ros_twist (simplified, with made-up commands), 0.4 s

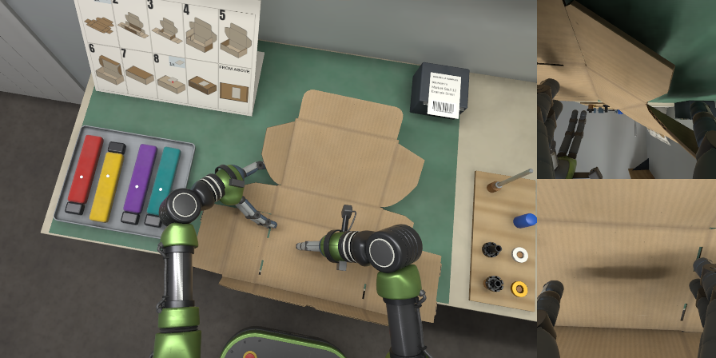R 501 -11 819, 6 0 -100, 10 -99 1, 126, tips 0 -75 145, 12 74 147, -12 73 147. L 605 151 806, 11 -81 -57, 99 8 7, 126, tips 0 75 145, 12 -74 147, -12 -74 147. Base. Camera 389 126 1760, 25 4 -97, 18 -98 1

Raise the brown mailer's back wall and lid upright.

right_twist: {linear: {x: 0.020, y: -0.166, z: 0.046}, angular: {x: 0.01, y: -0.01, z: -0.15}}
right_gripper: {position: 0.126}
right_thumb: {thumb_x: 0.000, thumb_y: 0.000, thumb_z: 0.000}
right_index: {index_x: 0.000, index_y: 0.000, index_z: 0.000}
right_middle: {middle_x: 0.000, middle_y: 0.000, middle_z: 0.000}
left_twist: {linear: {x: -0.001, y: -0.040, z: -0.021}, angular: {x: 0.00, y: 0.00, z: 0.00}}
left_gripper: {position: 0.126}
left_thumb: {thumb_x: 0.000, thumb_y: 0.000, thumb_z: 0.000}
left_index: {index_x: 0.000, index_y: 0.000, index_z: 0.000}
left_middle: {middle_x: 0.000, middle_y: 0.000, middle_z: 0.000}
cmd_vel: {linear: {x: 0.000, y: 0.000}, angular: {z: 0.000}}
